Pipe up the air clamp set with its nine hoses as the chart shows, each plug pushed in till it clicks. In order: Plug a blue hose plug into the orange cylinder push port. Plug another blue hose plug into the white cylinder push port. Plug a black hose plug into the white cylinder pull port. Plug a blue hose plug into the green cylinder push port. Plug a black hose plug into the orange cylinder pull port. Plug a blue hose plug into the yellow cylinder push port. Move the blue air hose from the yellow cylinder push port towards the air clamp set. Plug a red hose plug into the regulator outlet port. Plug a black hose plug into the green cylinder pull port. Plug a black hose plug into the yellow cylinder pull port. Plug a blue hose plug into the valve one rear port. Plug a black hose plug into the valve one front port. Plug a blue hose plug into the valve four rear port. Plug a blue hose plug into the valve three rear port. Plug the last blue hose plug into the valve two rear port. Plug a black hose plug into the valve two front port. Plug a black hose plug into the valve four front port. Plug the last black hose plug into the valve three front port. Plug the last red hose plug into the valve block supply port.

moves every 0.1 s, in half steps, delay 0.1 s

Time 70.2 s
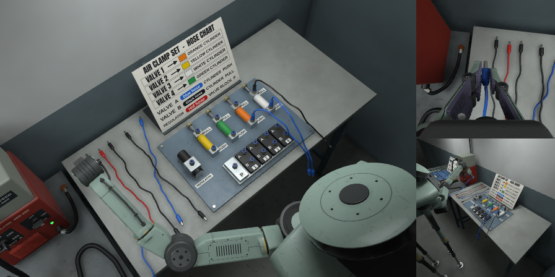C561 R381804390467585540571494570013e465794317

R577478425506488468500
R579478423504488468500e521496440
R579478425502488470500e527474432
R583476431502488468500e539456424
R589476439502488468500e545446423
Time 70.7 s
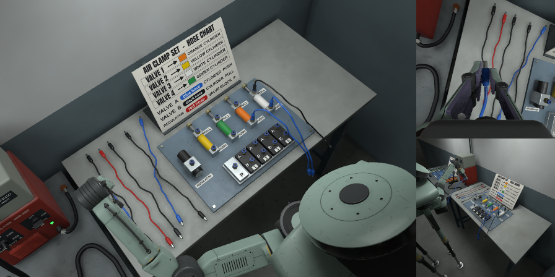C561 R401797370485590541558474577013e470793300

R597476453502488468500e549444429
R604478471500488468500e549444441
R608482495498488466500e541454457
R606484517498488466500e526472476
R604488537498486466500e512480492
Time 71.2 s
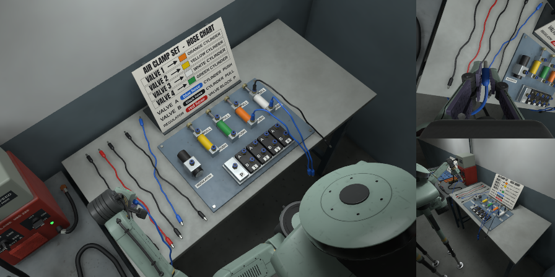C561 R427792360505591540540461583013e482780282

R599490551496488468500e502488504
R593492559496488470500e494484514
R591492563496488470500e490486518
R591494565494488468500e490484520
R591494567494488468500e484490526
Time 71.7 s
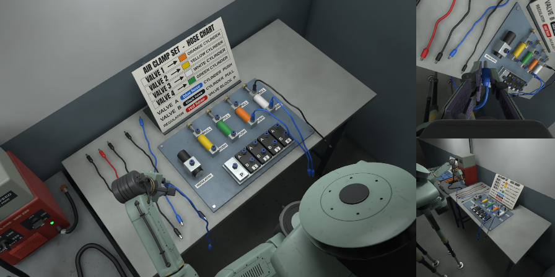C561 R450790370523590538521458588013e483776282

R589494571492488470500e478496532
R585494571492488470500e478496534
R587496573490488470500e478490540
R583498575490488470500e479490544
R579500577490490472500e467510556
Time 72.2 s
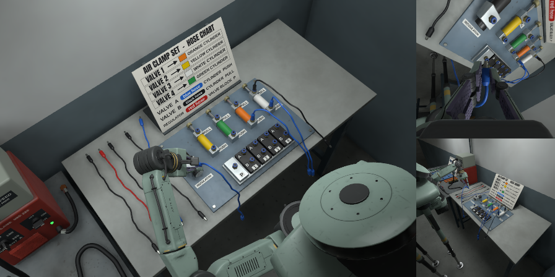C561 R476788390544583534498464593013e478772291

R579502581490490472500e461520564
R575504581488490472500e459530573
R573504581488490472500e463528578
R567508585486490474500e465536586
R563514587486490474500e471532588
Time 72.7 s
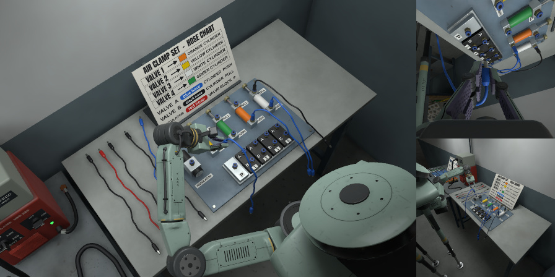C561 R497789410560574529482478596013e469777309

R551526591486492474500e475538592
R535536590488492478500e479550592
R507556580490494482500e485556578
R479572566492494486500e491548556
R469584548494496490500e494546534
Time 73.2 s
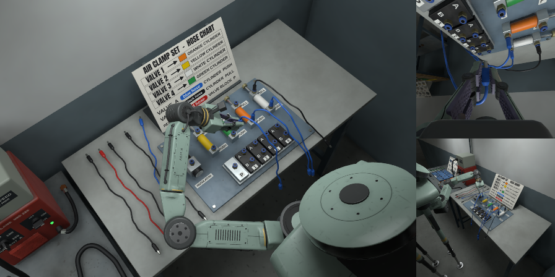C561 R509797433573564523473496596013e464788333

R474590532e496546520
R486578516e498540506
R494558504e500528496
R498530500
R498508500
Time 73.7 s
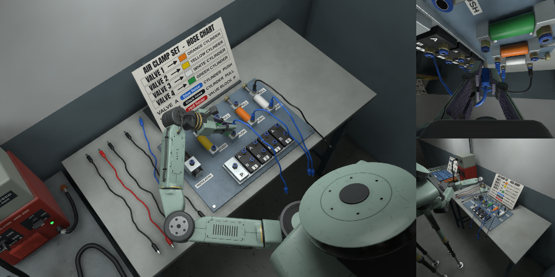C561 R504816441576561522472500596013e463799339

hold
hold
hold
hold
R500500500
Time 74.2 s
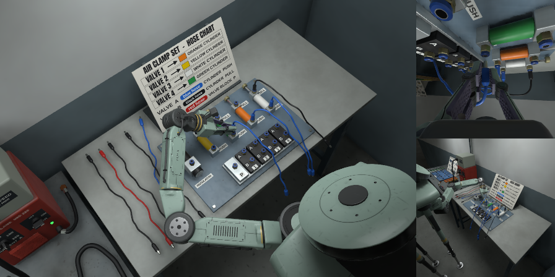C561 R504819441575562523471500596013e463799338

R500502500
hold
hold
hold
hold
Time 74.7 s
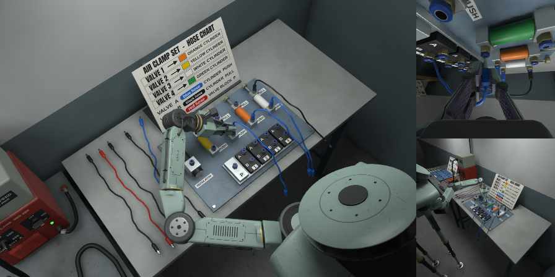C561 R504819441575562523471500596013e463799338

hold
hold
hold
hold
hold
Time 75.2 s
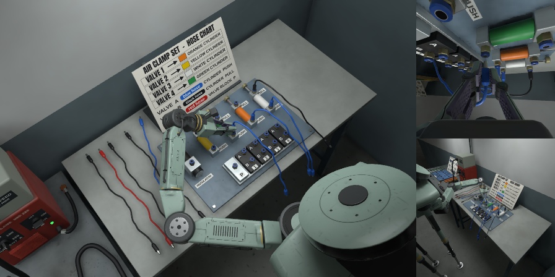C561 R504819441575562523471500596013e463799338

hold
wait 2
R500502500
R500504500500500498500
R500508500
R500508500498500498500
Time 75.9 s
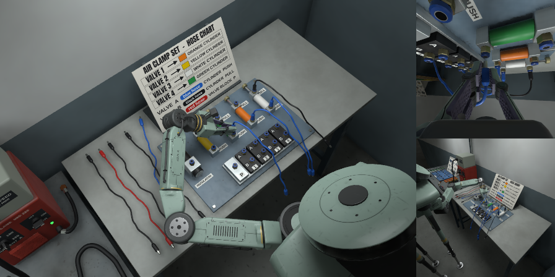C561 R504820441575562523471500596013e463800338

R500508500
R500508500
R500510500
R500510498
R500510498
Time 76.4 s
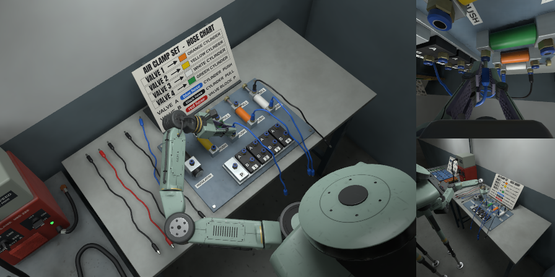C561 R504822441576561522471501596013e463801339

R500510500
R500512500
R500514500
R500514500
R500514500
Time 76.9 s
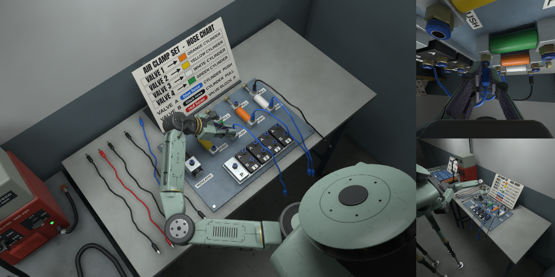C561 R504824441576561522471500596013e463803338

R500516500
R500518500
R500522500
R500520500
R500522500
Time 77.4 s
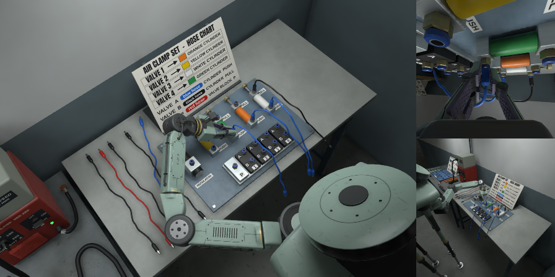C561 R504826441577560523471500596013e463804338

R498502502500500500500
R500502500498500502500
hold
hold
hold
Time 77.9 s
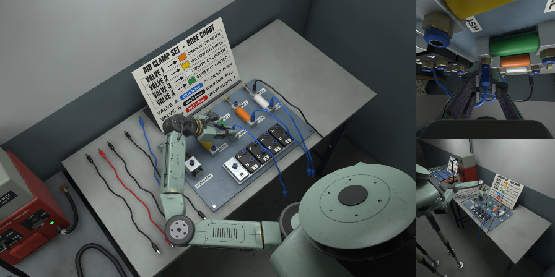C561 R504826441577560523471500596013e463805338

hold
R500500500498500502500
R500498500
R500498500498500502500
hold
hold
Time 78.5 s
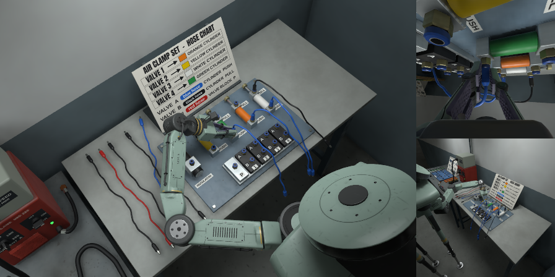C561 R504825441576561523471500596013e463804338

R500498500500500500514
R500498500500500500512
R500500500
hold
R490494496
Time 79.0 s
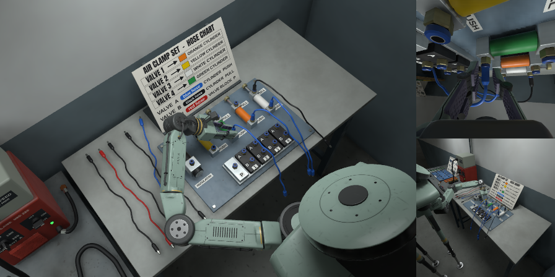C561 R504825441576561523471500596025e463804338

R472478490
R452462487
R434450487502502504500
R426446491508504512500e502456502
R428446495514506520500
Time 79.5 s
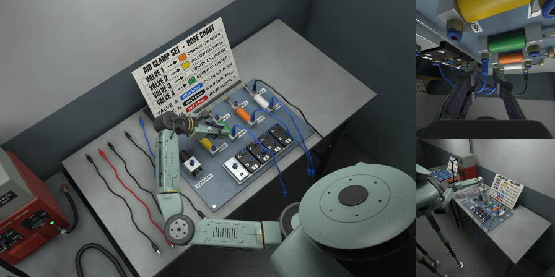C561 R494818439575562523471500596026e463800338

R434452499518508528500
R444462501520510532500
R446466503518510534500
R448468503516510532500
R448468507516510532500
